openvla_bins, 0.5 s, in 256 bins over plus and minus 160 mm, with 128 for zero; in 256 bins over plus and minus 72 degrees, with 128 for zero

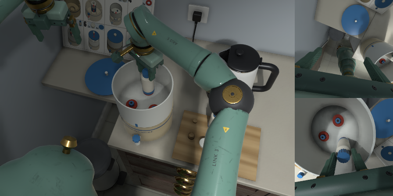R -3 -82 835, 6 50 86, -68 -61 40, 39. L -265 -180 780, 6 50 86, 99 9 -12, 110. Camera 919, -6 -50 -86

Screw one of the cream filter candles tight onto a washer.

128 129 128 121 76 39 91 128 128 128 128 128 128 255
